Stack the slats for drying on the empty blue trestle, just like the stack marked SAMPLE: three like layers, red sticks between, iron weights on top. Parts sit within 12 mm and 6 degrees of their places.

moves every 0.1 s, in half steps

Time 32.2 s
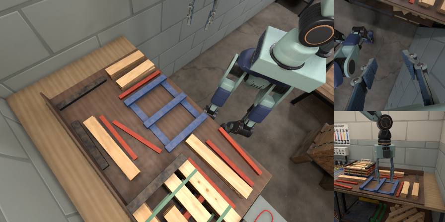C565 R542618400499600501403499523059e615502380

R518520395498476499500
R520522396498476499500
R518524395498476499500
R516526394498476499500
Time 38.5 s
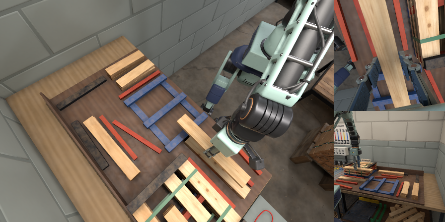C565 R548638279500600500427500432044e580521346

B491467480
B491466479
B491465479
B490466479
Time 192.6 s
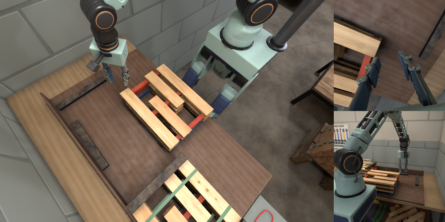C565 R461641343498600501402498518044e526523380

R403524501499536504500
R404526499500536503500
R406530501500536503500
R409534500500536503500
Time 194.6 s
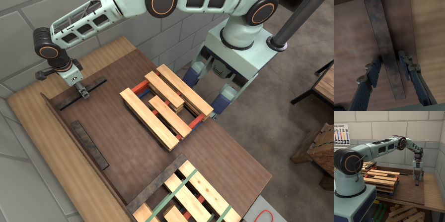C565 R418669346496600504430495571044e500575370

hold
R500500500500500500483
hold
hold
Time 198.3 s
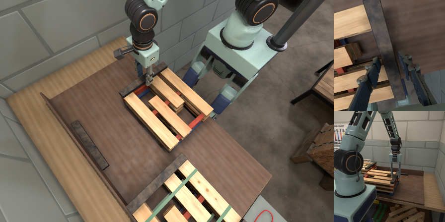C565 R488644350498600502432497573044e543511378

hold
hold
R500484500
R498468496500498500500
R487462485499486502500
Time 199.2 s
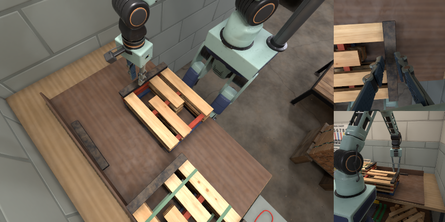C565 R481635341496600502416496555020e542512377

R456498443502464504500e462526483
R454502442500464503500
R452506445500464503500
R456508443499464504500
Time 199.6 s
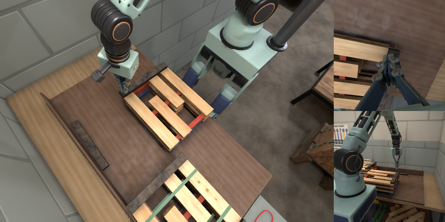C565 R470635328494600503405493529000e533519373

R457508444499464504500
R456510446499464504500
R454514445499464504500
R454516445499464504500
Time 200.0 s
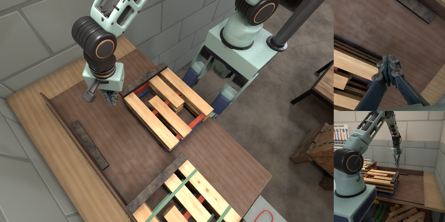C565 R460638316491600501400491502000e525528367

R454516445498464503500
R454516445498464503500
R454520445498464506500
R457522444498464506500
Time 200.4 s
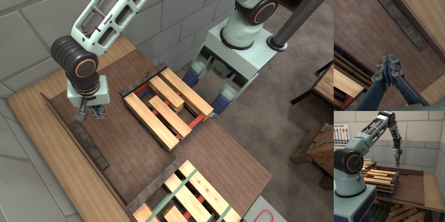C565 R450641304489599498404489475000e518540362

R458524447496464505500
R459528448498464503500
R458532450496464505500
R464536455496468505500
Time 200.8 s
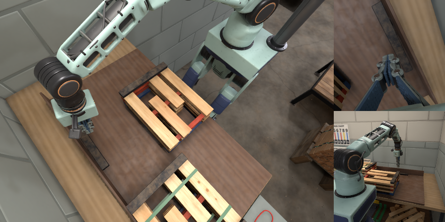C565 R441648293488599493415487449000e512556355

R473536464498472503500
R480532474498478503500
R487524485498484503500
R493512492
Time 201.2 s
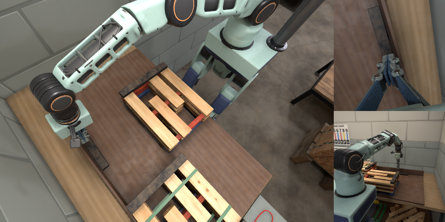C565 R437654287488599490425485435000e510568350

hold
hold
hold
R502514504
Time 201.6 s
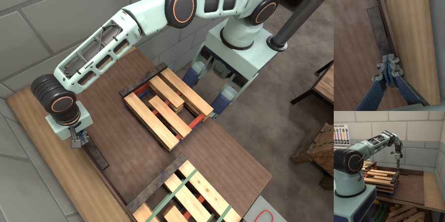C565 R436655286488599490426484435000e510569350

R506530505
R505544504
R502548501
R501544498
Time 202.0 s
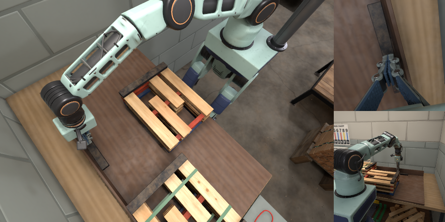C565 R437663287488599490425484435000e509571351

R501536498
R498522499
R502514501
R508516509
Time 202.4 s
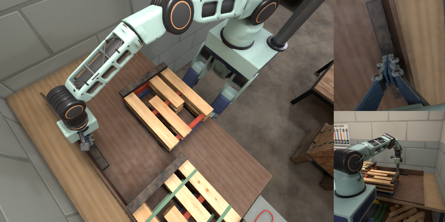C565 R437667287487599489426484435000e509573350

R518516516
R527516524
R530516526
R528514526
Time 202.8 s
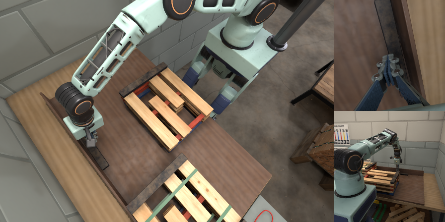C565 R441668290486598488426482435000e509565354

R524510524
R511490511
R503476502501500498540
R495470496505500494540
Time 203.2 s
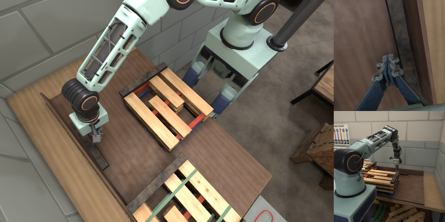C565 R444667293488599490425484435000e509560356

R489462491509500489540
R490466490510500487539
R493474492509500492500
R498486496505500496500
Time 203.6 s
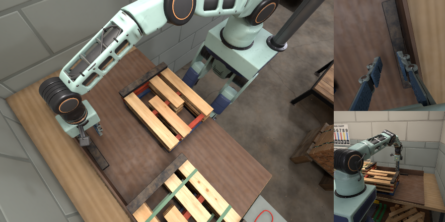C565 R442659292495600496425494435043e510569351

hold
hold
hold
R488500509499500502460
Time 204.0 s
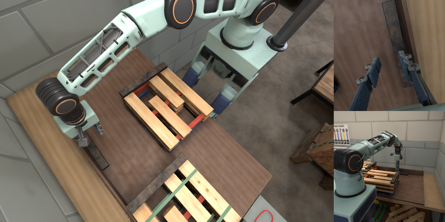C565 R442659291495600497425494434044e510569350

R475502519496500502460
R460504529494500505460
R449508539494500508462
R438512548493500509500
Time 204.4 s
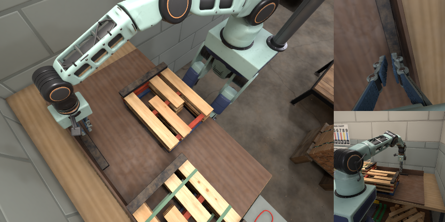C565 R432660299491599492425488435006e507569355

R431516553490500510500
R431516553490500510500
R435512551491500511500
R445508541493500509500
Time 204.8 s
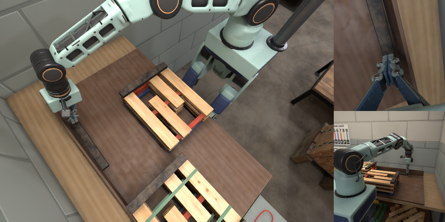C565 R418663311484598486426478436000e503573364

R458506531495500506500
R478518516
R492528504
R498530499
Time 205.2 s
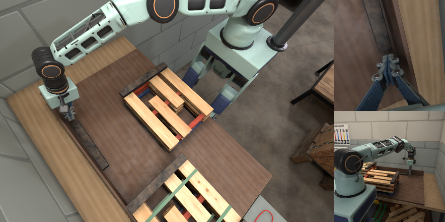C565 R414668314482597484427476436000e501578366

R501520498
R506514495
R510506490
R517502488499504502500
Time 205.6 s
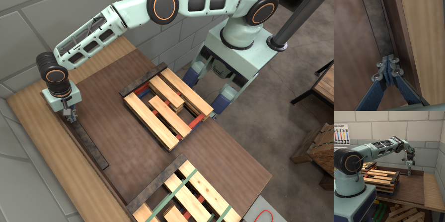C565 R415670312481597484427476437000e501578365

R525500494500506500500
R538500494500508500500
R545500491500512500500e505450509
R550500491500512497500e512452507
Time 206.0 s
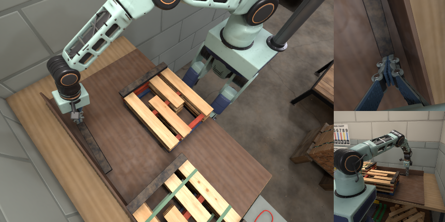C565 R423670311480597486422475443000e503568367

R550498491500512497500e514454498
R550498491500512500500
R551500489500512500500
R549500490501512498500
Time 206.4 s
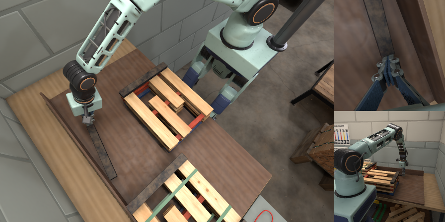C565 R434670309478597488417475450000e506558366

R546500490500512497500
R541500489500510497500
R535496491501508498500
R518486496
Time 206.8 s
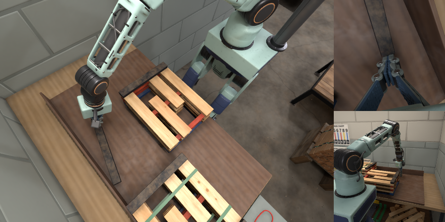C565 R442670307478597490413476456000e510552362

R504472501
R502464497500500497500
R505462486501500496500
R518468461503500492500
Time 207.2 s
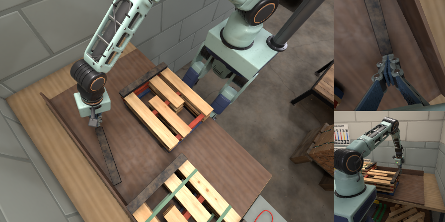C565 R443662305480597490413478457000e512548363

R530478435506500489540
R538488418507500488540
R540494415508500486540
R537496423507500488535
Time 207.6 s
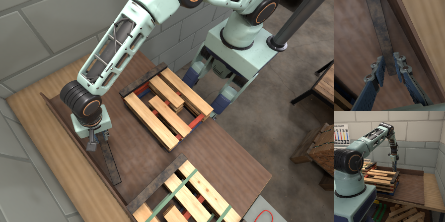C565 R451659287490599495411489456029e514555352

R533498432506500489500
R524500450503500492500
R514500465501500496500
R505500484
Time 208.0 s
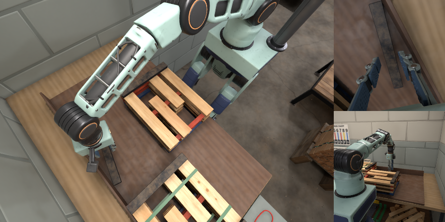C565 R456659277495600498411494456044e516566342

hold
R500500500500500500500
hold
hold
R498520499
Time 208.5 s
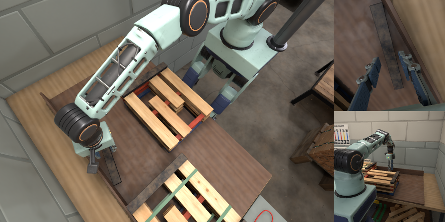C565 R456659277495600498411495455044e516566341

R498540499
R500548497
R498538499
R500524500
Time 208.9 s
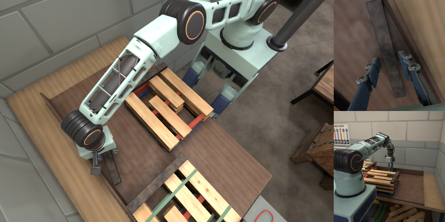C565 R456668277495600498411495455044e516572340

R500514500
hold
hold
hold
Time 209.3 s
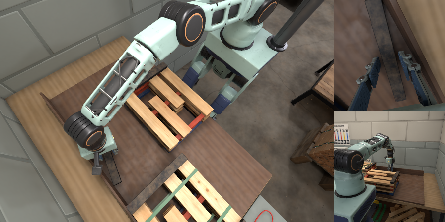C565 R456669277495600498411495455044e516573340

R500500500500502500483
hold
R500500500500500500500
hold
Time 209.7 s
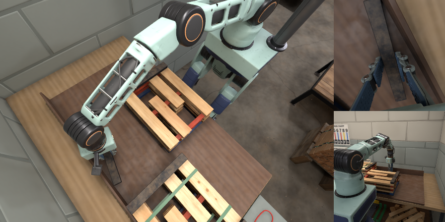C565 R456670276495600498410495456030e516573340

hold
hold
R509496505500500500490
R517492508500500500490
R515476507500500500490
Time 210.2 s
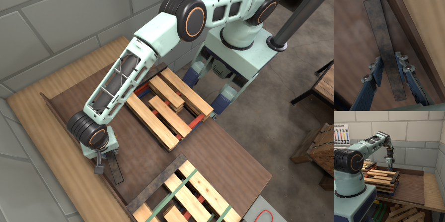C565 R458669278495600498410495456030e516570341

R506454502
R509426505500510500500
R525406510500522500500
R545402514500532500500
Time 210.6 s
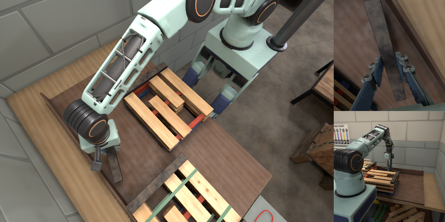C565 R462654279495600498406495467030e518558344

R564408519500536500500
R576420523501536498500
R580424527501536498500
R585430528501534498500
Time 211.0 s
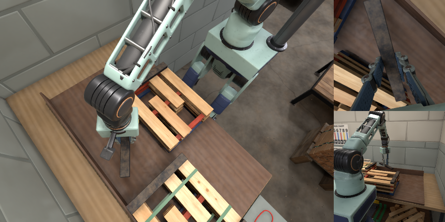C565 R479638284495600499400495495030e529536349

R590434527501536498500
R590440527501536498500
R591446530501536498500
R595452531502536497500
